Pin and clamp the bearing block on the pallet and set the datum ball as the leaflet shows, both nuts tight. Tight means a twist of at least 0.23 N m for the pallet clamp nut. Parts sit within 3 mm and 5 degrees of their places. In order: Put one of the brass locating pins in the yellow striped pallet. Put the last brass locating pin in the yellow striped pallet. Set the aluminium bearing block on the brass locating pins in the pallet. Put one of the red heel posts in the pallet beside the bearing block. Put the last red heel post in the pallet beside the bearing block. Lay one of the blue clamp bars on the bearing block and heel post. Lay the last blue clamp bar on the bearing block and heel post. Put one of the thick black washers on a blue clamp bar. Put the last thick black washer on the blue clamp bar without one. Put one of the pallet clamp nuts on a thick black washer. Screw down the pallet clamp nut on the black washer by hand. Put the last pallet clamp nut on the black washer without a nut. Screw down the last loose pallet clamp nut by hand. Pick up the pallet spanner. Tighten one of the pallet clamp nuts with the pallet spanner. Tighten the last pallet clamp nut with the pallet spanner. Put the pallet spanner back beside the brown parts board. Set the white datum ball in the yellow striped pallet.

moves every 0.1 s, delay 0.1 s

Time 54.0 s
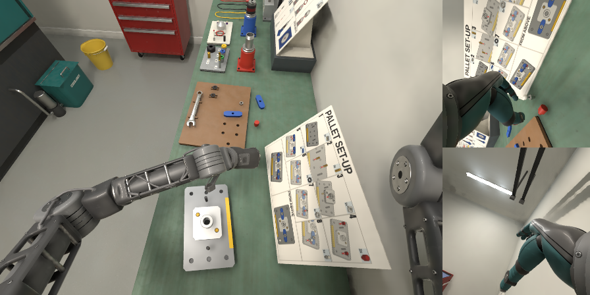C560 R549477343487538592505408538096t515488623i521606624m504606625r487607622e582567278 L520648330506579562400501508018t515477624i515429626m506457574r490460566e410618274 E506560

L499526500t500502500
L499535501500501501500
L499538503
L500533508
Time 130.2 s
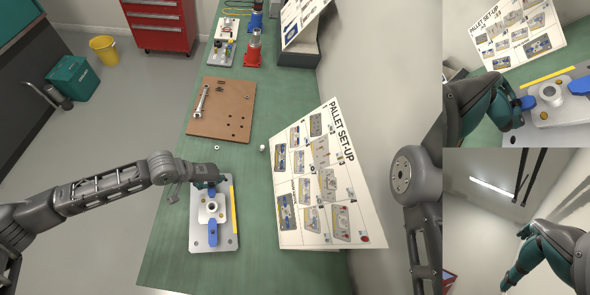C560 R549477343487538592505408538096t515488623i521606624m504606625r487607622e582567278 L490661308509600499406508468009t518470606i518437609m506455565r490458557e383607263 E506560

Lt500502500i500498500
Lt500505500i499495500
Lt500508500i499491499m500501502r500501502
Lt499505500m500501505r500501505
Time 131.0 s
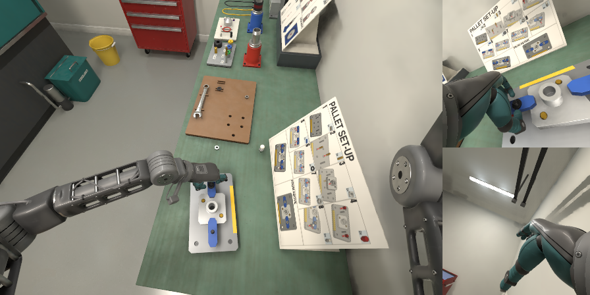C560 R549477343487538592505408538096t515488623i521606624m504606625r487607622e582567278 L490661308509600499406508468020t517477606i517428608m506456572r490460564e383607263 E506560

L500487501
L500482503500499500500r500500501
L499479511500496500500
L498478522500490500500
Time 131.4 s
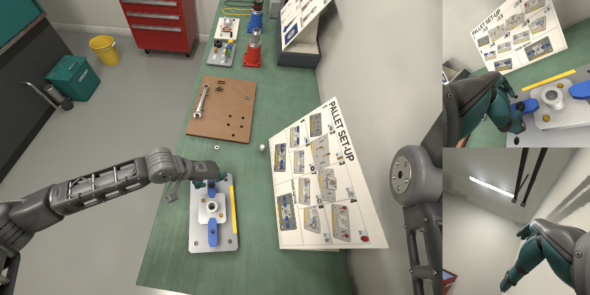C560 R549477343487538592505408538096t515488623i521606624m504606625r487607622e582567278 L490655309509600499406508467020t517477606i517429608m506456574r490460566e382605264 E506560

L498480532500486501500t500498500i500502499
L498483538500483502500t501496499i501504498m500500497r500500497
L498489540499481502500t500499500i500501500m500501500r499500500
L498492541500481501500t500497500i500503500m500500499r500500499e514498513
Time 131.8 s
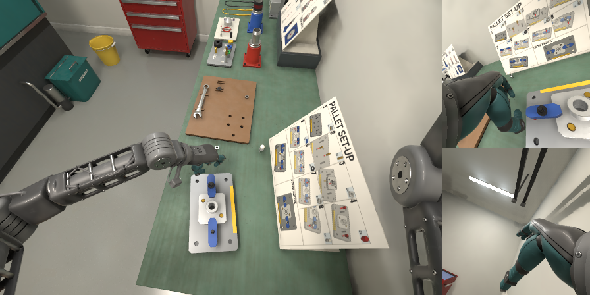C560 R549477343487538592505408538096t515488623i521606624m504606625r487607622e582567278 L489647323507600500415506448016t517475606i517431606m506456572r490460564e386604269 E506560

L498496541500481501500t500501501i500499501m500500502r500500502e515498514
L497498541500481502500
L498500541500481502500
L498500541500482502500
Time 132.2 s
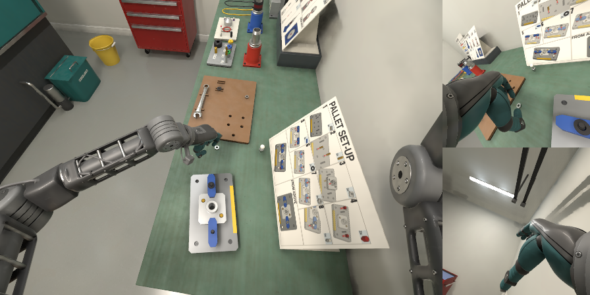C560 R549477343487538592505408538096t515488623i521606624m504606625r487607622e582567278 L488646340505600500432504427017t517475607i517431607m506456574r490460566e393604274 E506560

L498501541500482502500
L498501541500481502500
L498502541500481502500
L498503541500481501500
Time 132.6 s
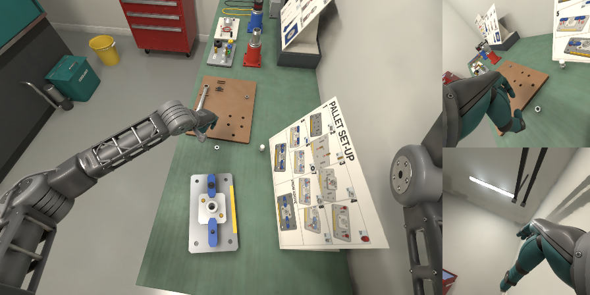C560 R549477343487538592505408538096t515488623i521606624m504606625r487607622e582567278 L487646357503600500454501411017t517476607i517431608m506456574r490460566e404604280 E506560

L497504541500481501500
L497505541500482502500
L498504531500486502500
L500503515
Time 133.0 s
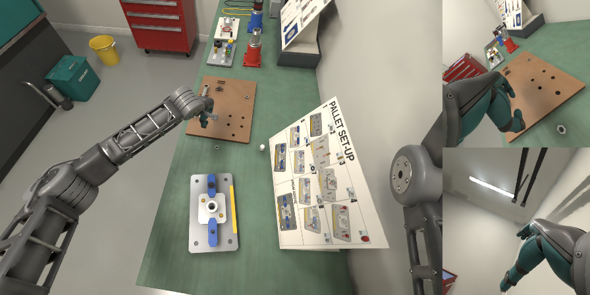C560 R549477343487538592505408538096t515488623i521606624m504606625r487607622e582567278 L485648374501600499479499402017t517476607i517431608m506456574r490460566e417603286 E506560

L499502503501498500500
L499501500
hold
B504499500
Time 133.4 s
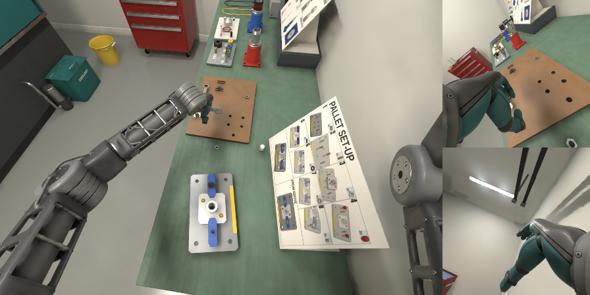C560 R549477343487538592505408538096t515488623i521606624m504606625r487607622e582567278 L485648376501600500483500401017t517476607i517431608m506456574r490460566e418603286 E506560

B513499500
B526500500
B539499500
B550498500
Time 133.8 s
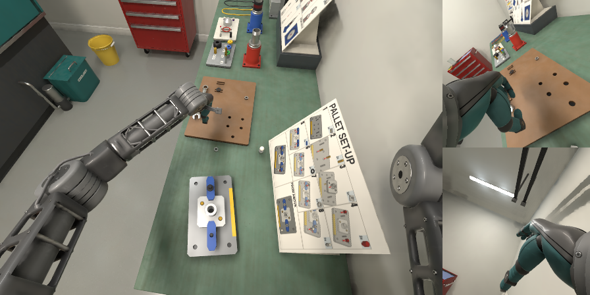C560 R549477343487538592505408538096t515488623i521606624m504606625r487607622e582567280 L485649376501600500483500402017t517476607i517431608m506456574r490460566e418603288 E506560

B558499500
B564499500
B566498500
B564498500
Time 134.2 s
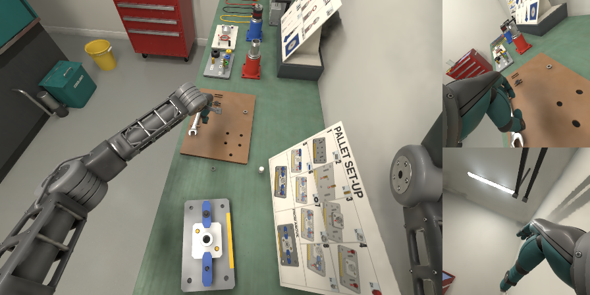C560 R549477343487538592505408538096t515488623i521606624m504606625r487607622e582567281 L485648376501600500483500402017t517476607i517431608m506456574r490460566e419603289 E506560

B559498500
B552499500
B542499500
B530499500
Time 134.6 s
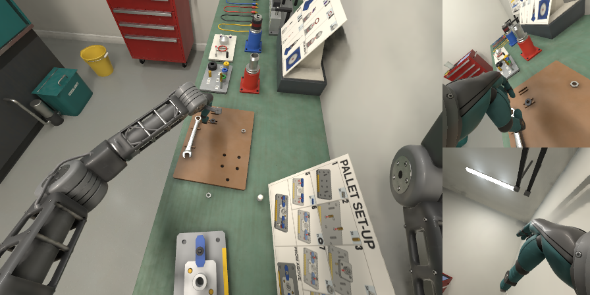C560 R549477343487537592505408538096t515488623i521606624m504606625r487607622e582567279 L485648376501600500483500402017t517476607i517431608m506456574r490460566e418603287 E506560

B516500500
hold
hold
hold
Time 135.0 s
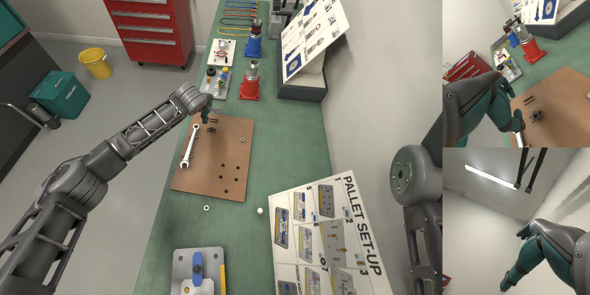C560 R549477343487538592505408538096t515488623i521606624m504606625r487607622e582567277 L485648376501600500483500402017t517476607i517431608m506456574r490460566e418603285 E506560

hold
hold
hold
hold
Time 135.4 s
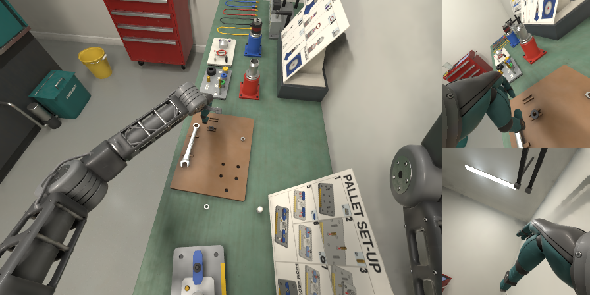C560 R549477343487538592505408538096t515488623i521606624m504606625r487607622e582567278 L485648376501600500483500402017t517476607i517431608m506456574r490460566e418603286 E506560

L502512498t500502500i500498500
L504524497
L505533495
L505533496
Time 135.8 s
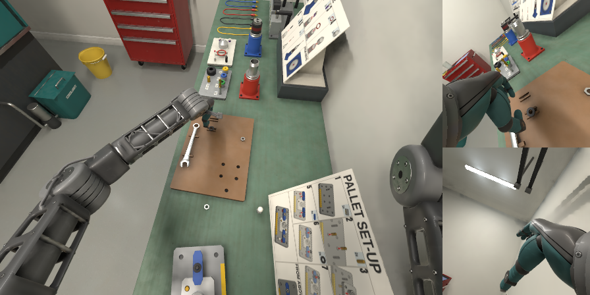C560 R549477343487538592505408538096t515488623i521606624m504606625r487607622e582567278 L487657375501600500483500402020t517477607i517429608m506456574r490460566e419606284 E506560

L503531498
L501526499
L500519500
L500513500
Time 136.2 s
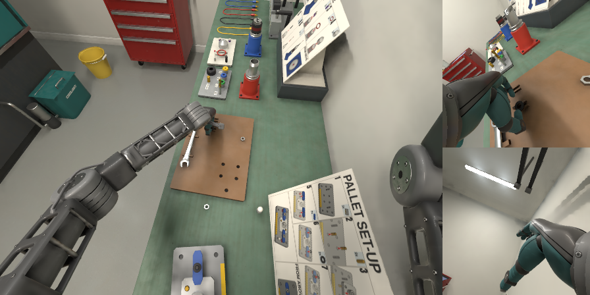C560 R549477343487538592505408538096t515488623i521606624m504606625r487607622e582567278 L487668374501600500483500402020t517478607i517429608m506456574r490460566e422610283 E506560

L500507500
hold
hold
hold
Lt500495500i500505500
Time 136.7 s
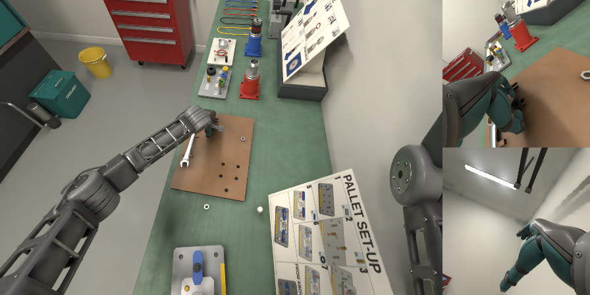C560 R549477343487538592505408538096t515488623i521606624m504606625r487607622e582567278 L487669374501600500483500402020t517478607i517429608m506456574r490460566e423610282 E506560

hold
Li500505500
Li500505500
Lt500499499i500505500
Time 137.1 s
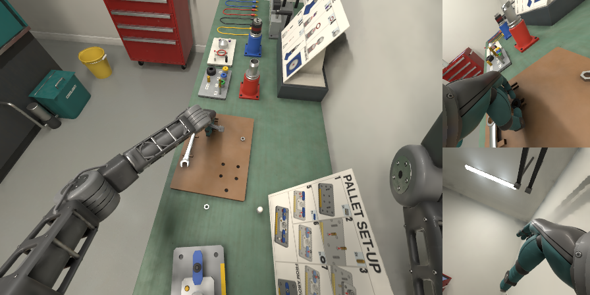C560 R549477343487538592505408538096t515488623i521606624m504606625r487607622e582567278 L487669374501600500483500402012t517473607i517435608m506456574r490460566e423610282 E506560

Lt501498500i501505500
Lt500497500i500501500
Lt500500499i500501499
Lt500497498i500503498m500500498r500500498
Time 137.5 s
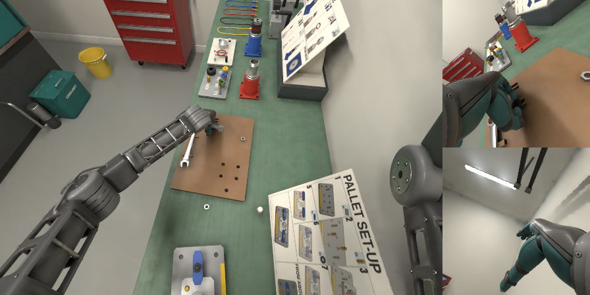C560 R549477343487538592505408538096t515488623i521606624m504606625r487607622e582567278 L487669374501600500483500402010t517472607i518437608m506456574r490460566e423610282 E506560

Li501504498m500500497r500500497
Li501504499m500500497r500500497
Lm500500497r500500497
Lm500500497r500500497
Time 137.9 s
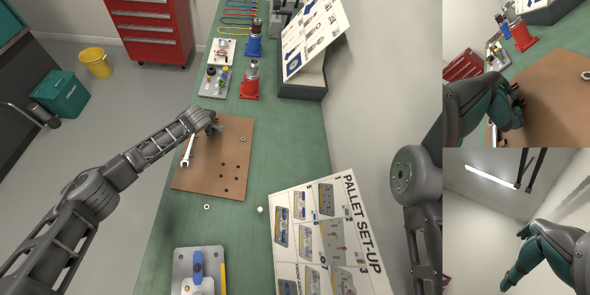C560 R549477343487538592505408538096t515488623i521606624m504606625r487607622e582567278 L487669374501600500483500402009t518471607i518437608m506456571r490460563e423610282 E506560

Lm500500497r500500497
hold
Lm500500497r500499497
L500499500
L500496500
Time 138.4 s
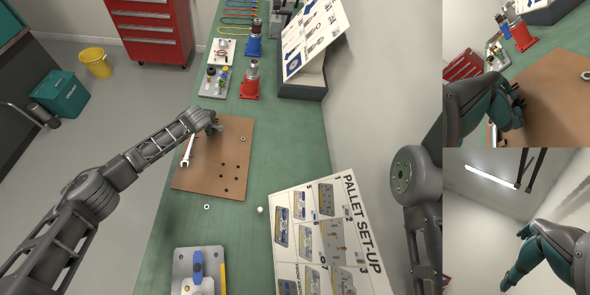C560 R549477343487538592505408538096t515488623i521606624m504606625r487607622e582567278 L487669374501600500483500402009t518471607i518437608m506456567r490459559e422610282 E506560

L500493500m500499498r500499499
L500491500
L500489500
L500484497500501500500
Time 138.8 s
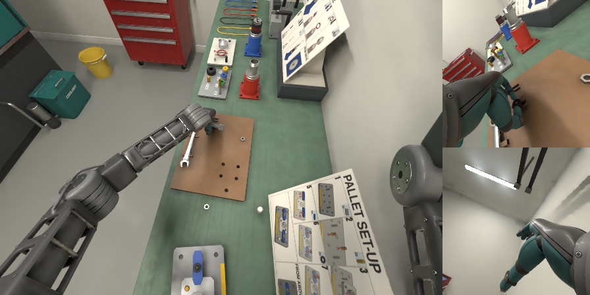C560 R549477343487538592505408538096t515488623i521606624m504606625r487607622e582567278 L487666374501600500483500402009t518471606i518437608m506455564r490458557e422609283 E506560

L501478491500503500500e487492502
L503474480500507500500
L504473468500512500500
L506477458499515500500
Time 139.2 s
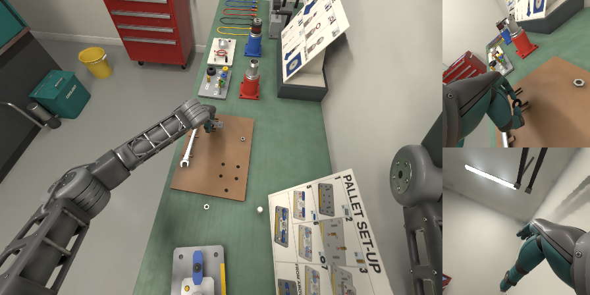C560 R549477343487537592505408538096t515488623i521606624m504606625r487607622e582567278 L488657369501600501476501403009t518471606i518437608m506455564r490458557e413607282 E506560

L507482452499517500500
L508488449499519500500
L508495447499520500500e473499488
L508499447499519500500
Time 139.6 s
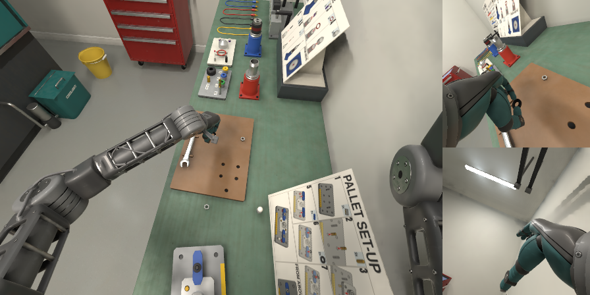C560 R549477343487538592505408538096t515488623i521606624m504606625r487607622e582567278 L491650349500600500452501412009t518471606i518437608m506455564r490458557e401607277 E506560

L508501447499519500500
L508501447500519500500
L508500448500519500500
L508500450499519500500
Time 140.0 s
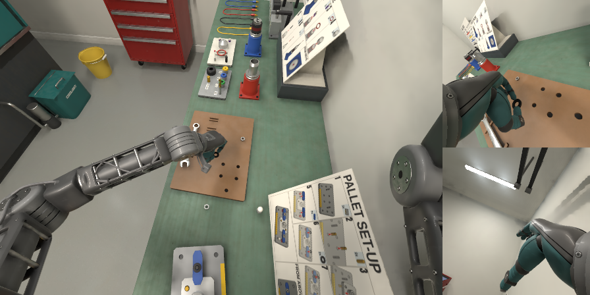C560 R549477343487538592505408538096t515488623i521606624m504606625r487607622e582567278 L494650327500600501430501428009t518471606i518437608m506455564r490458557e393608272 E506560

L507500453499518499500
L505500465499513500500
L502500483499506500500
hold
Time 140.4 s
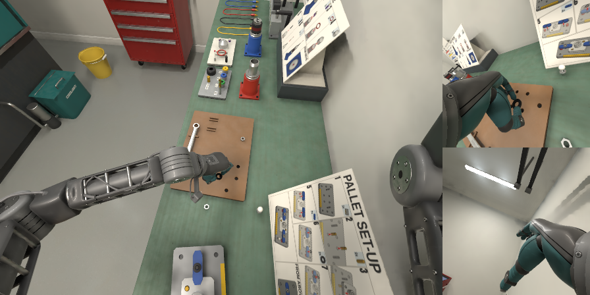C560 R549477343487538592505408538096t515488623i521606624m504606625r487607622e582567278 L497650310500600500417500445009t518471606i518437608m506455564r490458557e390608270 E506560

hold
hold
B497500500
B490500500
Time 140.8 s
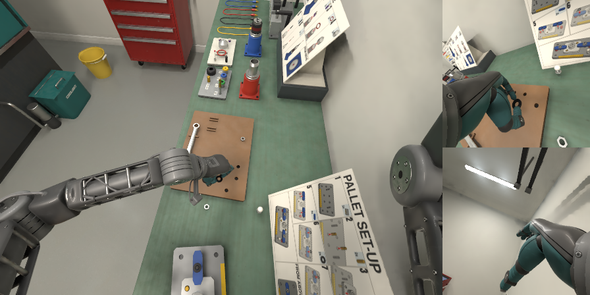C560 R549477343487538592505408538096t515488623i521606624m504606625r487607622e582567277 L497650310501600500416500445009t518471606i518437608m506455564r490458557e390608269 E506560

B481500500
B471501500
B461501500
B452501499
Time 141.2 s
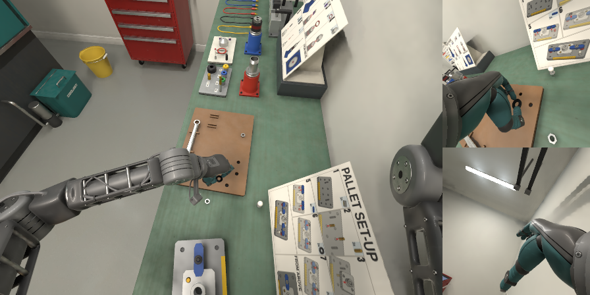C560 R549477343487537592505408538096t515488623i521606624m504606625r487607622e581567275 L497650310501600500416501445009t518471606i518437608m506455564r490458557e390608267 E506560

B444501499
B439502499
B434502500
B431501500
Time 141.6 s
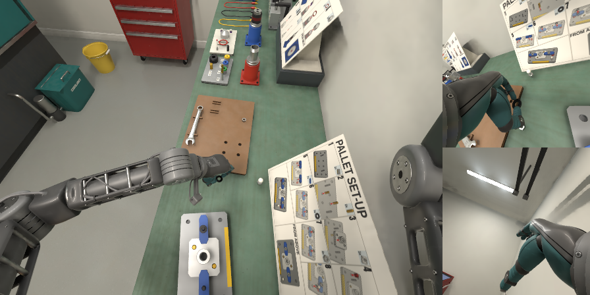C560 R549477343487538592505408538096t515488623i521606624m504606625r487607622e581567274 L497650310501600500416500445009t518471606i518437608m506455564r490458557e390608266 E506560

B429501499
B429502499
B430502499
B433502500
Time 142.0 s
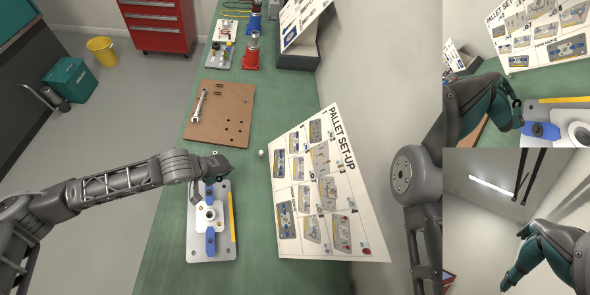C560 R549477343487538592505408538096t515488623i521606624m504606625r487607622e581567274 L497650310501600500417500445009t518471606i518437608m506455564r490458557e390608266 E506560

L501500500 B438501500
B444501500
B451501499
B459501499
